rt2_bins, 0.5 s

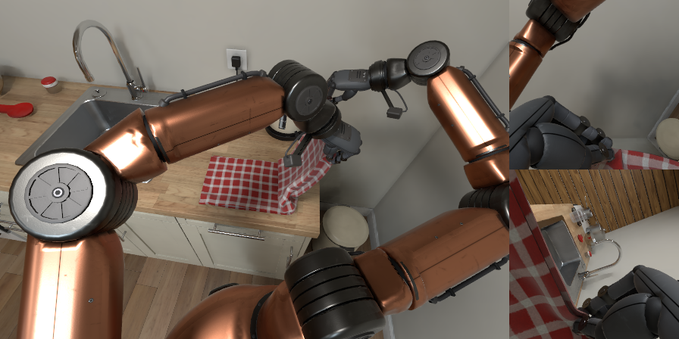R 354 -505 304, 44 1 -90, 66 68 33, 0, tips 13 30 105, 18 41 105, 3 39 106, -11 39 103. L 211 -373 302, 23 -21 -95, 70 71 1, 0, tips 13 -34 105, 18 -43 106, 2 -43 107, -11 -40 103. Head -36 52. Camera 41 -44 687, 50 -36 -79, -59 -81 0

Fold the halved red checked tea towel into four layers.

0 104 106 122 131 125 127 255 128 128 128 128 128 128 128 128 128 128 128 128 106 104 119 130 124 128 255 128 128 128 128 128 128 128 128 128 128 128 128 128 128
